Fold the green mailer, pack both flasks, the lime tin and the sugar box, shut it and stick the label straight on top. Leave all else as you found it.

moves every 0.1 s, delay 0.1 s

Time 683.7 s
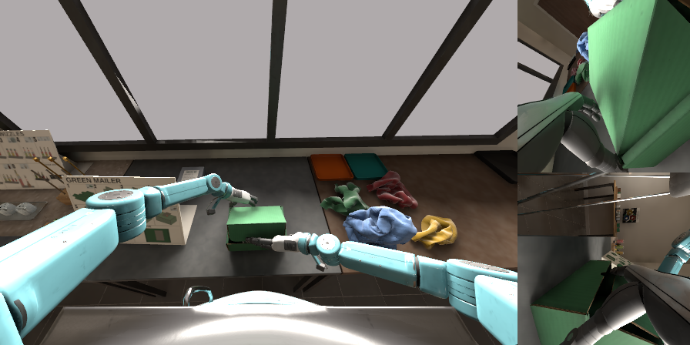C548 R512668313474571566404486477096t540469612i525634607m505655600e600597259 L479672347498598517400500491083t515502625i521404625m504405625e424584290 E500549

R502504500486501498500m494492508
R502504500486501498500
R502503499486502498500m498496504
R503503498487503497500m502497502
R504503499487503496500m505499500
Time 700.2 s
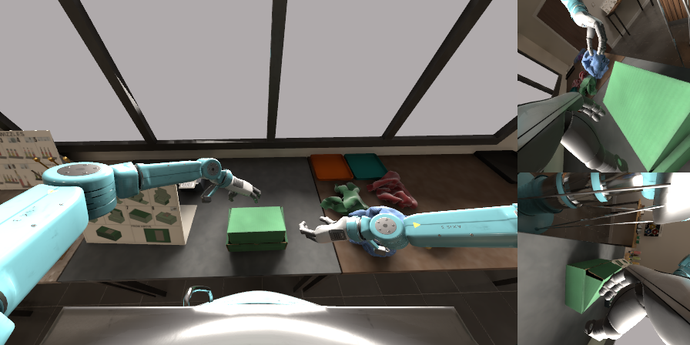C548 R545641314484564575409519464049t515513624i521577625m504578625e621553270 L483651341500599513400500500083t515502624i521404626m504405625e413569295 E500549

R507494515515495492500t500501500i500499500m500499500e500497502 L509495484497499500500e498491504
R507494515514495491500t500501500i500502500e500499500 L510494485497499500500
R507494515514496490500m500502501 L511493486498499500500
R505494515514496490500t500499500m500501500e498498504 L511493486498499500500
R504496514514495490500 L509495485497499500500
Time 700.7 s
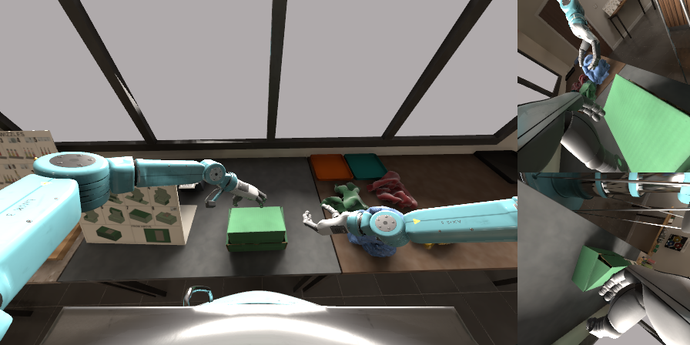C548 R548637323486545588417543465046t515516624i521577625m504577626e620551272 L488648333499600509400500498083t515502624i521404626m504405625e412564297 E500549

R504497513513495489500e497501504 L508495486
R504497514513495489500 L507499485497499500500
R503498514513496488500e496503505 L507503483497499500500
R503498512512496488500 L507505483497499500500
R503498511512496487500e496503505 L507504484497500499500
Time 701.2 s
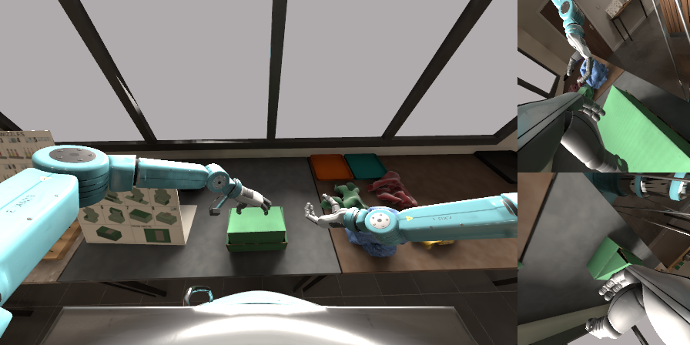C548 R550636330486528595430565470046t515516624i521578625m504577625e618552274 L491648325499600504400500496083t515502624i521404626m504405625e413563298 E500549

R504498512512495487500 L508504484497500499500
R504500513511495487500e496505505 L508505485497499500500
R503499513510496486500e496505505 L505506490e505499503
R503499511510496486500 L501508494
R502499510509496486500e495504505 L500507496
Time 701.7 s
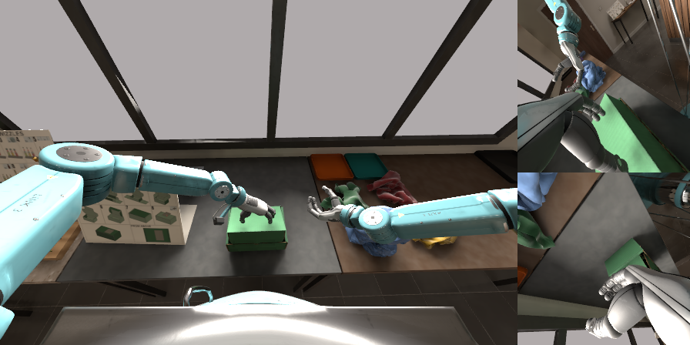C548 R551633337481510598453586482046t515516624i521578625m504577625e615553277 L495650318500600500400500495083t515502624i521404626m504405625e415562298 E500549

R502501510509496485500e495507504 L499507495
R501502510509496485500e494508505 L500506496
R501503510508496485500e493507505 L500507496
R500505509507496484500e492508506 L500509496
R498505509507496484500e491509507 L499509496
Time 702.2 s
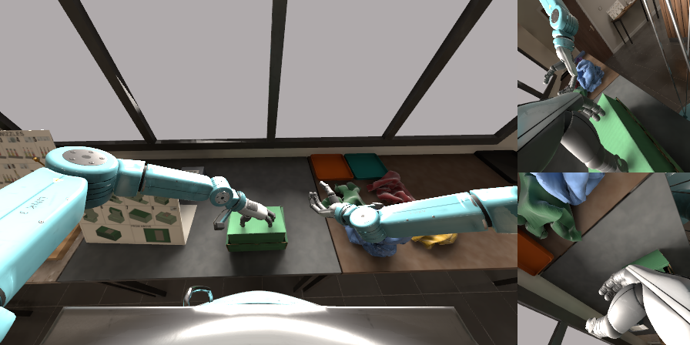C548 R552635342475501597480598494046t515516624i521578625m504577625e612558280 L495654316500600500400500495083t515502624i521404626m504405625e416565298 E500549

R496508509506496484500e489512507 L499510496
R495509509506496485500 L500509497i501501500
R496507505504497491500 L500506498
R498503502501499497500e498504501
R500500500
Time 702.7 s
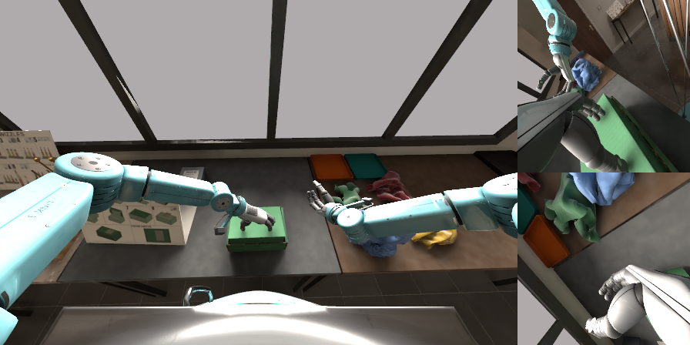C548 R550638345470499595500600501046t515516624i521578625m504577625e607562283 L495658315500600500400500495083t515502624i521403625m504405625e416567297 E500549

hold
Li501502500
hold
L500501500
L500504499
L500507498
L500508497
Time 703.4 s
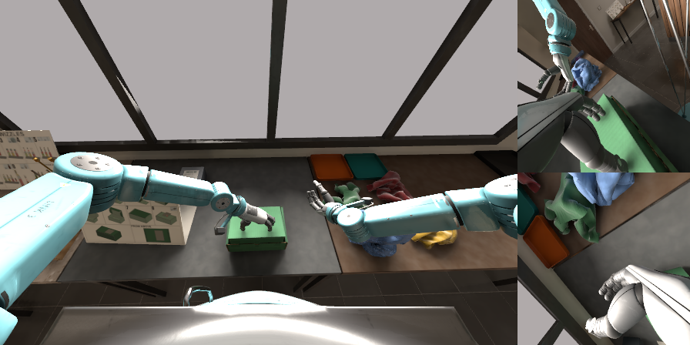C548 R550638345470499595500600501046t515516624i521578625m504577625e608562283 L495658315500600500400500495083t515502624i522404625m504405625e416567297 E500549

L500508498
L500507498i500501501
L501506498
L500506498
L499506499
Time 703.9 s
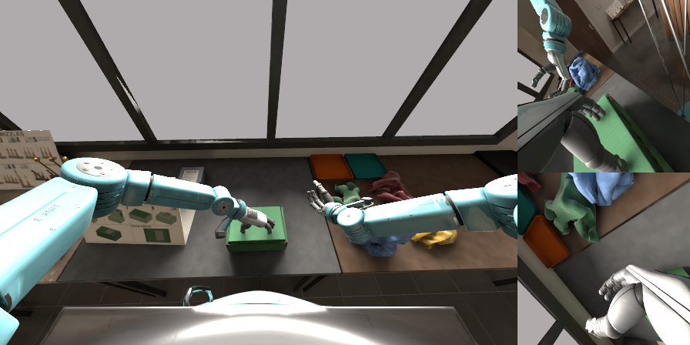C548 R550638345470499595500600501046t515516624i521578625m504577625e608562283 L495662313500600500400500495083t515502624i521405626m504405625e417570296 E500549

L499505499
L500504499i499500500
hold
L500501500
hold
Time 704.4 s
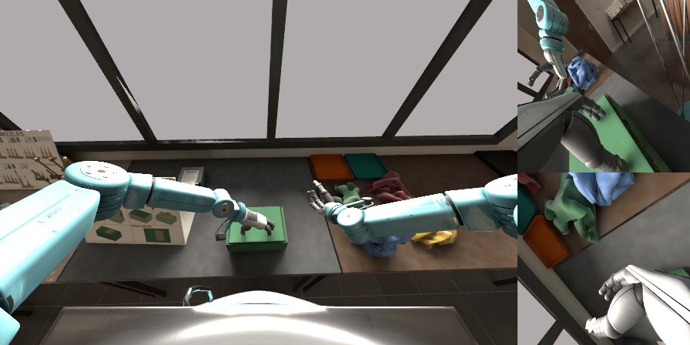C548 R550638345470499595500600501046t515516624i521578625m504577625e608562283 L495664313500600500400500495083t515502624i521405626m504404625e417571296 E500549

Li501500500m501500500
hold
L500501500m501499500
L500503500
L501504500
L500504500
L500504500
L500504500
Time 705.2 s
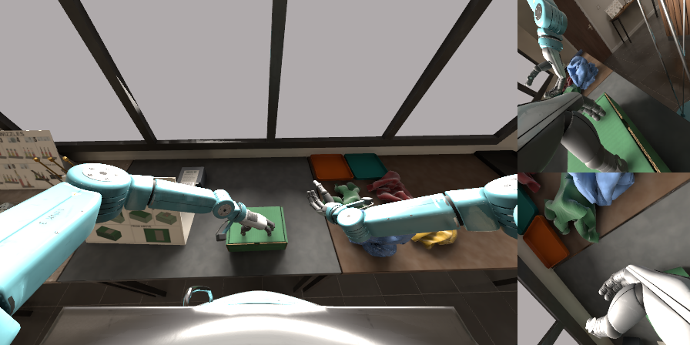C548 R550638345470499595500600501046t515516624i521578625m504577625e608562283 L495665313500600500400500495083t515502624i521405626m504404625e418572295 E500549

L500503501
hold
hold
Lm499500500
L500499500
L499496500
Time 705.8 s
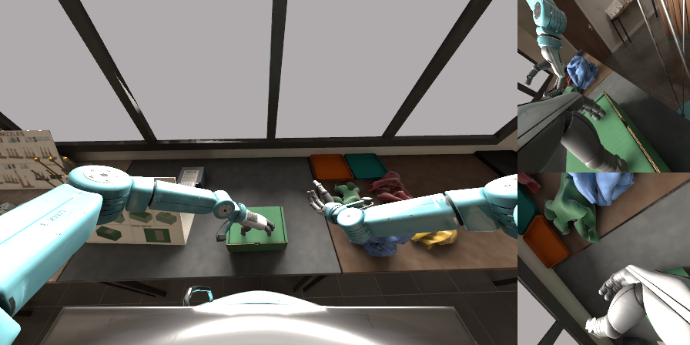C548 R550638345470499595500600501046t515516624i521578625m504577625e608562283 L495666313500600500400500496083t515502624i521405626m505404625e418573295 E500549

L500490501
L500484501e497485506
L496478502
L488473504
L481472508
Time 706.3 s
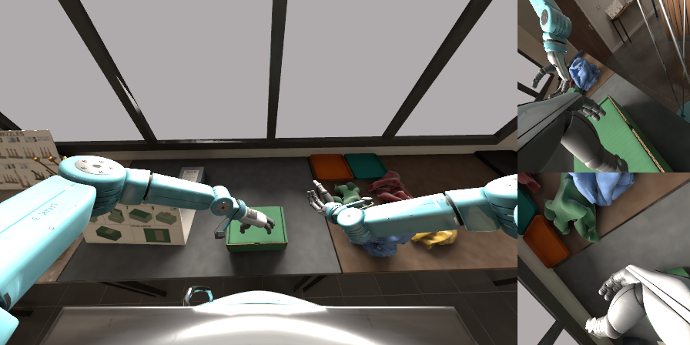C548 R550638345470499595500600501046t515516624i521578625m504577625e608562283 L493658314500600500400500496083t515502624i521405626m504404625e414565297 E500549

L476475511
L472479512
L469481514
L467483514e475491489
L467484513
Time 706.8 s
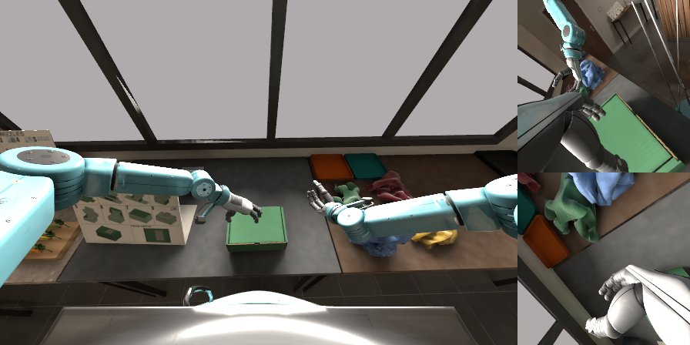C548 R550638345470499595500600501046t515516624i521578625m504577625e608562283 L481647319500600500400500495083t515502624i521405626m504404625e402560294 E500549

L474488510
L487495505
hold
hold
hold
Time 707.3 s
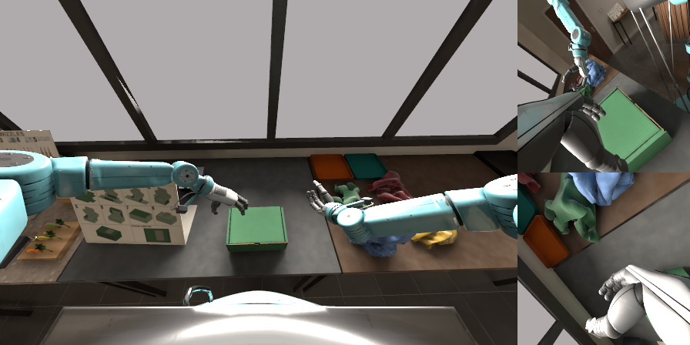C548 R550638345470499595500600501046t515516624i521578625m504577625e608562283 L470642323500600500400500495083t515502624i521405626m504404625e395559290 E500549

hold
B500501501
B501506508
B503515521
B506525536
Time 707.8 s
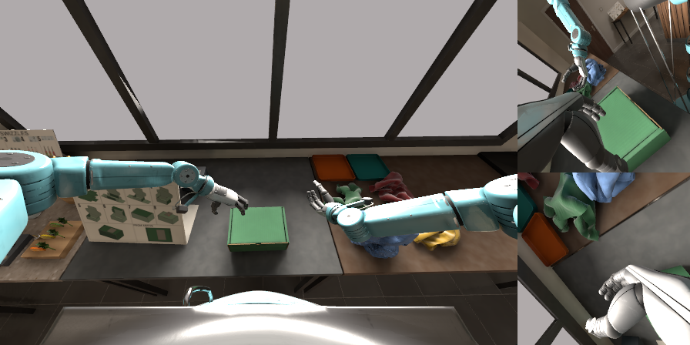C548 R549638345470499595499600501046t515516624i521578625m504577625e608562282 L470642323499600500400499495083t515502624i521405626m504404625e395558291 E500549

B508535549
B508542559
B508547566
B509549570
B509549570
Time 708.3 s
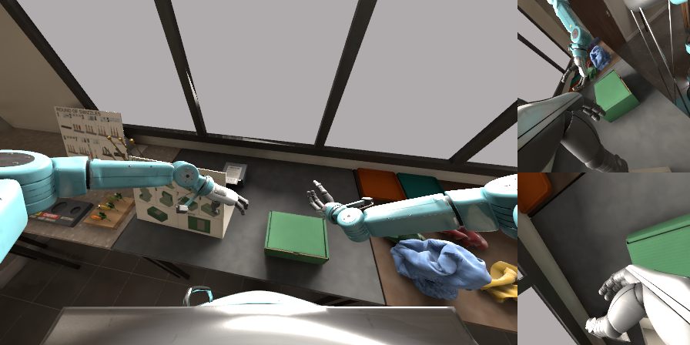C548 R550638345470499595500600501046t515516624i521578625m504577625e607562283 L470642323500600500400500495083t515502624i521405626m504404625e395558290 E500549

B508546567
B508542560
B507535550
B505526537
B503515523
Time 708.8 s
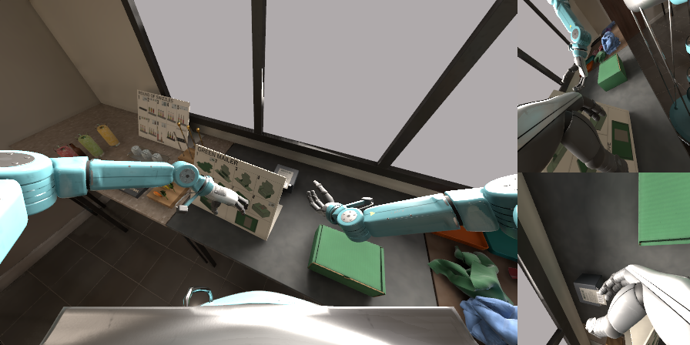C548 R550638345470499595500600501046t515516624i521578625m504577625e611562281 L471642323500600500400500495083t515502624i521405626m504404625e399558291 E500549

hold
hold
hold
hold
hold
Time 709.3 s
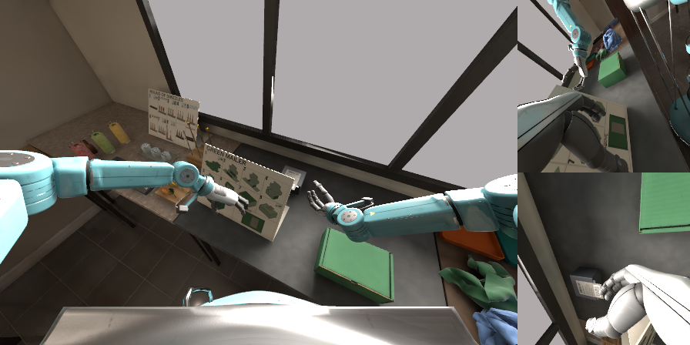C548 R550638345470499595500600501046t515516624i521578625m504577625e607562283 L470642323500600500400500495083t515502624i521405626m504404625e395559290 E500549

hold
hold
R500502500
R495512504500501500500e494514499
R490522507500503500500
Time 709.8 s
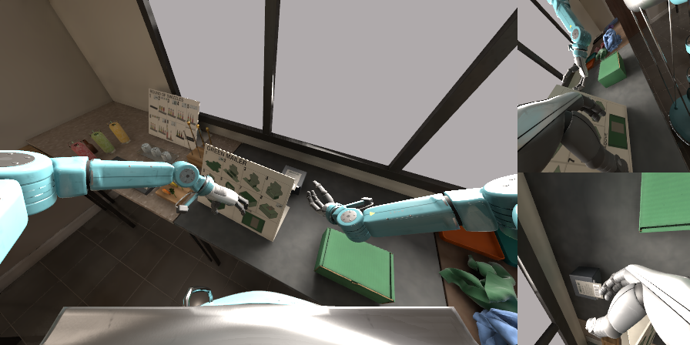C548 R549639346470499595500600501046t515516624i521578625m504577625e607562283 L470642323500600500400500495083t515502624i521405626m504404625e395558290 E500549

R489527509499504500500
R489526510499504500500
R490527509500503500500
R490528507500503500500
R490527507499503500500
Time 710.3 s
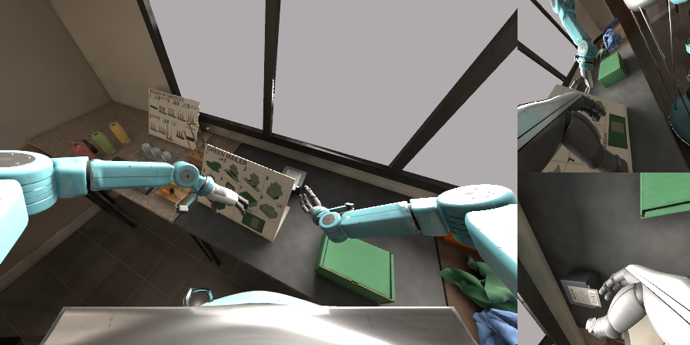C548 R544653350476499597500600501046t515516624i521578625m504577625e598574285 L470642323500600500400500495083t515502624i521405626m504404625e395559290 E500549

R490526509499504500500
R493526511499504500500
R494525513500503500500
R496524516500503500500
R497522515499503500500
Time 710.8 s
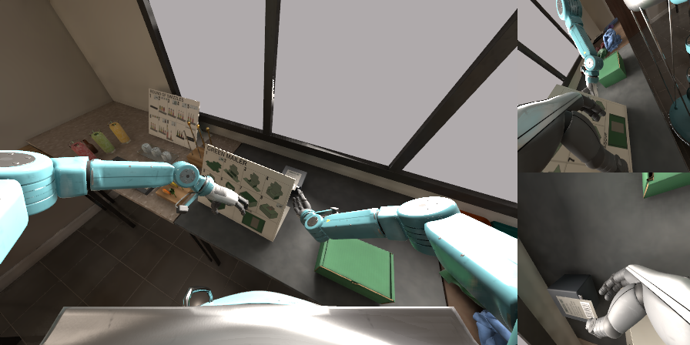C548 R540667356482499598499600501046t515516624i521578625m504577625e584585285 L470642323500600500400500495083t515502624i521405626m504404625e395559290 E500549

R498514510
hold
hold
hold
R497500508
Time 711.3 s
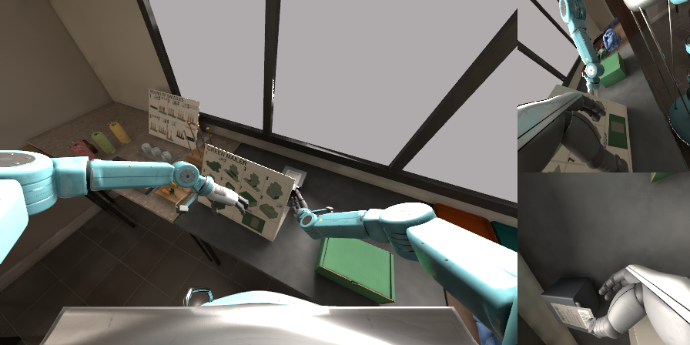C548 R540672360484500599499600500046t515516624i521578625m504577625e577590285 L470642323500600500400500495083t515502624i521405626m504404625e395559290 E500549

R494501516
R494501517
R496501514
R498501513
R499501512
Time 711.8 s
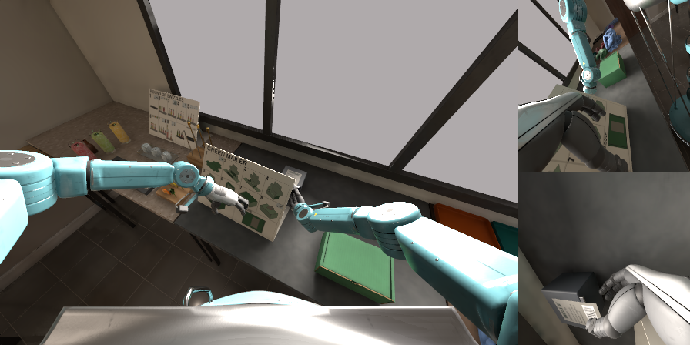C548 R537672367484500599499600500046t515516624i521578625m504577625e571591285 L470642323500600500400500495083t515502624i521405626m504404625e395559290 E500549

R499500509
R499500507
hold
hold
hold
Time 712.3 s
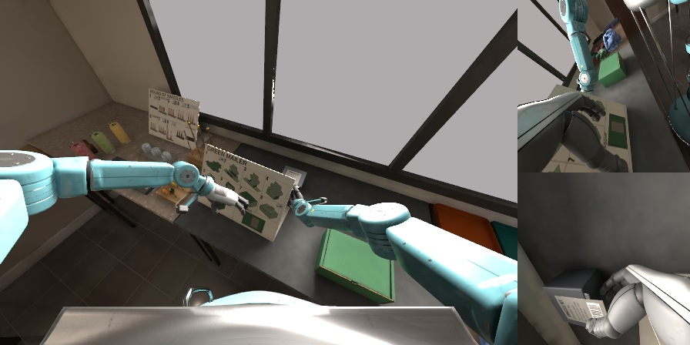C548 R537672371484500599499600500046t515516624i521578625m504577625e566592286 L470642323500600500400500495083t515502624i521405626m504404625e395559290 E500549

hold
Rt500503500i500498500m500497500
Rt500505500i500496500m500495500
Rt500505500
Rt500504500i500496500m500495500
Rt500504500i500496500m500495500
Ri500496500m500495500
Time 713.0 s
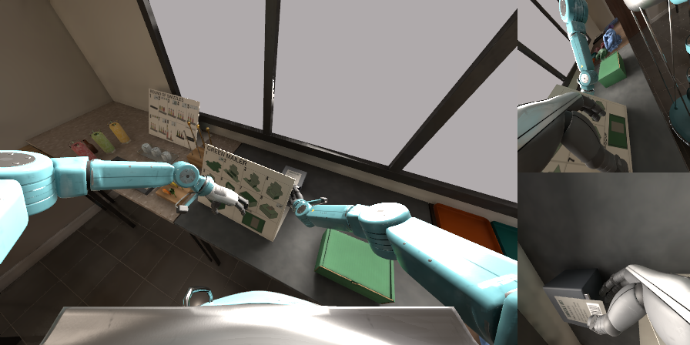C548 R537672371484500599499600500035t515522624i521572625m504571625e566592286 L470642323500600500400500495083t515502624i521405626m504404625e395559290 E500549

Rt500504500i500496500m500495500
Rt500504500i500496500m500495500
Rt500504500i500496500m500495500
Rt500504500i500496500m500495500
Rt500504500i500496500m500495500
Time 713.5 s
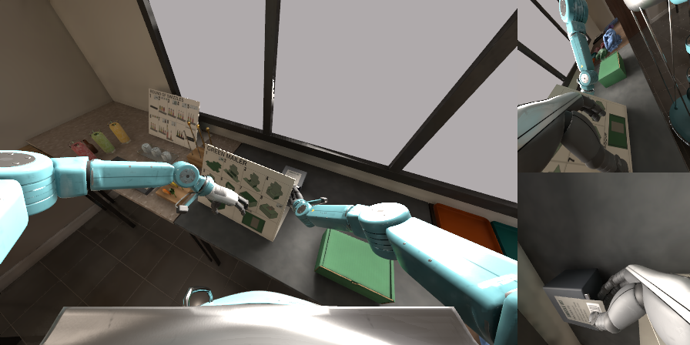C548 R537672371484500599499600500024t515526624i521567625m504564625e566592286 L470642323500600500400500495083t515502624i521405626m504404625e395559290 E500549

Rt500504500i500496500m500495500
Rt500504500i500496500m500495500
Rt500504500i500496500m500495500
Rt500504500i500496500m500495500
Rt499504500i500496500m500495500
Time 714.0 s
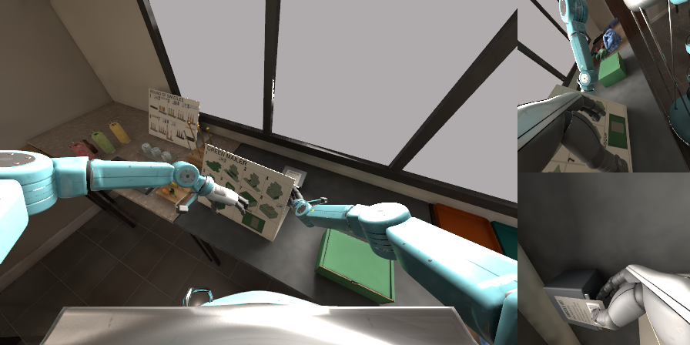C548 R537672371484500599499600500010t516533624i521560625m504556625e566592286 L470642323500600500400500495083t515502624i521405626m504404625e395559290 E500549

Rt499504500i500496500m500495500
Rt500505500i500496500
Rt500505500i500496500
Rt500501500i500495500
Rt500499500i500495500
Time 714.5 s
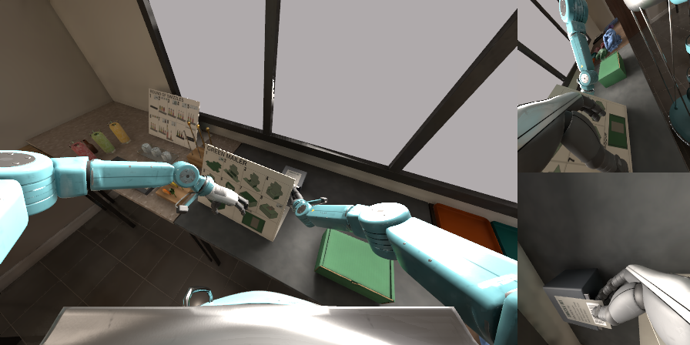C548 R537672371484500599499600500001t515537625i521555625m504551625e566592286 L470642323500600500400500495083t515502624i521405626m504404625e395559290 E500549

Rt500505498i500499499m500499499
Rt501513496i499496497m500496498
Rt502520493i499492496m500494497
Rt502521492i499491496m501493497
hold
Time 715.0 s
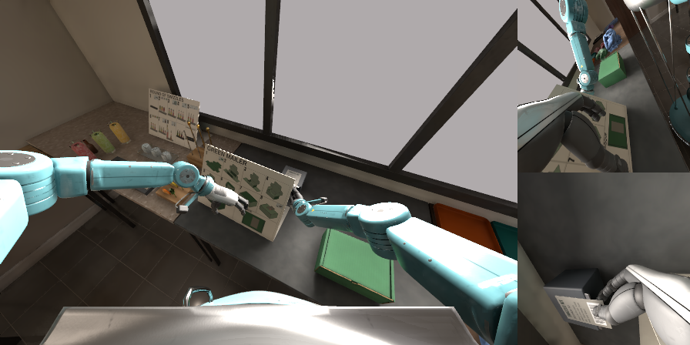C548 R537672371484500599500600500000t515539624i520550623m504550625e566592286 L470642323500600500400500495083t515502624i521405626m504404625e395559290 E500549

R499500498
R498499496
R498498494
R497496492
R498495490
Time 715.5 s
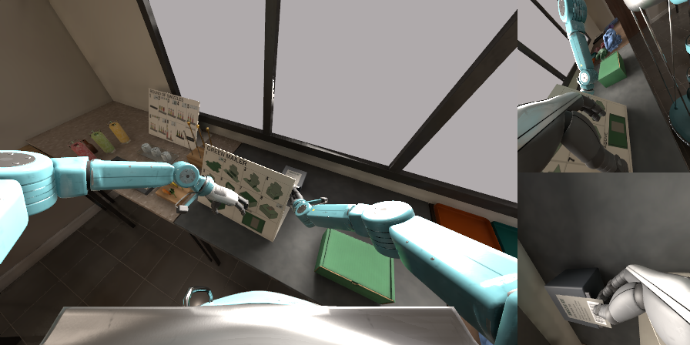C549 R536671369484501599500600499000t515540624i520550624m505550625e568591286 L470642323500600500400500495083t515502624i521405626m504404625e395559289 E500549

R501492493
R502491493
R503490491
R503488490
R503488490
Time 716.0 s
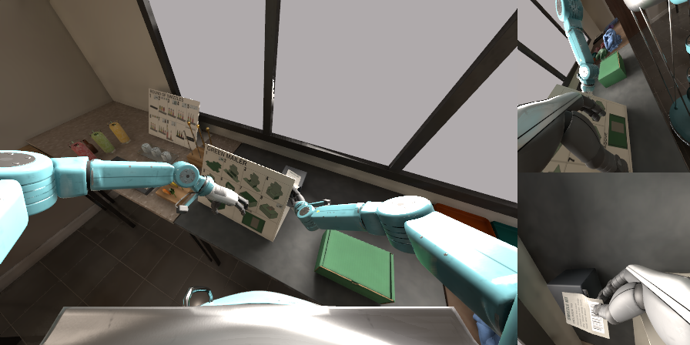C548 R537667365484501599500600499000t515540624i520550624m505550625e575587287 L470642323500600500400500495083t515502624i521405626m504404625e395559290 E500549

R503493494e508493503
hold
hold
R499500500
R500498499
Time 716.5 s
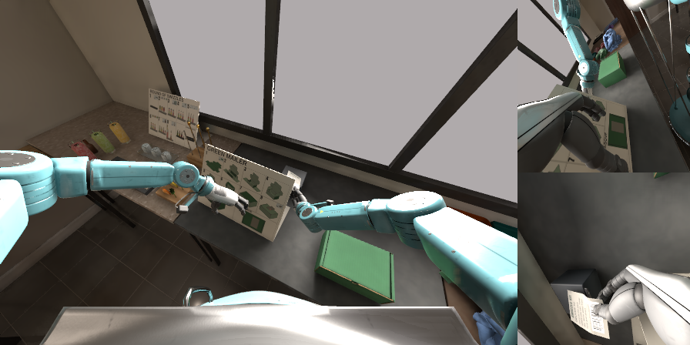C548 R538664363484500599500600500000t515540624i520550624m505550625e579584288 L470642323500600500400500495083t515502624i521405626m504404625e395559290 E500549

R504491497
R509485494
R512481493
R513481491
R516484489
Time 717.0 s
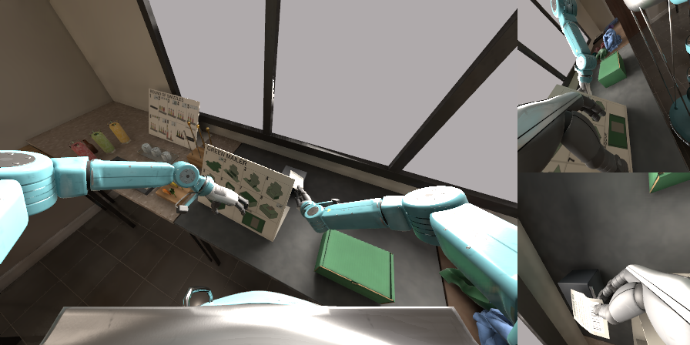C548 R542658360484500599499600499000t515540624i520550624m505550625e585580288 L470642323500600500400500495083t515502624i521405626m504404625e395559290 E500549

R518489487
R519491486t501517493m500493496
R518491485
R518490484
R517489483
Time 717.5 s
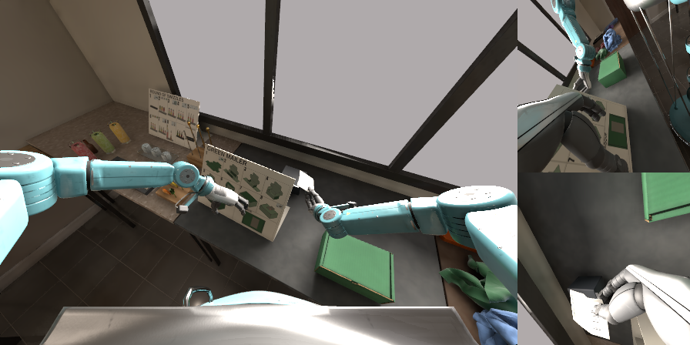C548 R552651352484501599499600499000t515540624i520550624m505549625e600574284 L470642323500600500400500495083t515502624i521405626m504404625e395559290 E500549

R516491482
R515493481
R514496480
R514497480e514495489
R515497481
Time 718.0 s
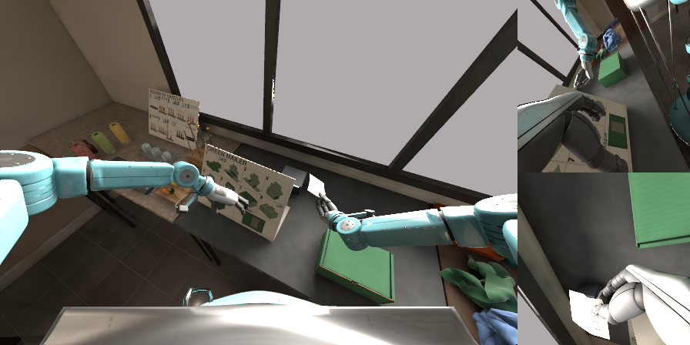C548 R559648343484501599500600499000t515540624i520550624m505549625e608571278 L470642323500600500400500495083t515502624i521405626m504404625e395559290 E500549

R514497481
R514497480
R513497481
R508497488
R503499496
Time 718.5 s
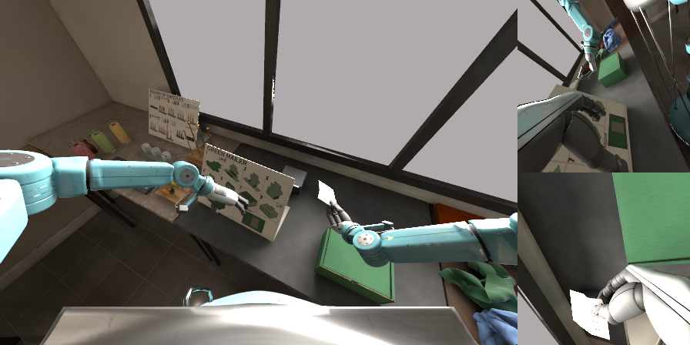C548 R567646332484500599499600500000t515540624i520550624m505549625e616567271 L470642323500600500400500495083t515502624i521405626m504404625e395558290 E500549

hold
hold
R506500487498500498500
R512499473496500496500e513496481
R515499467495500495500e516496474
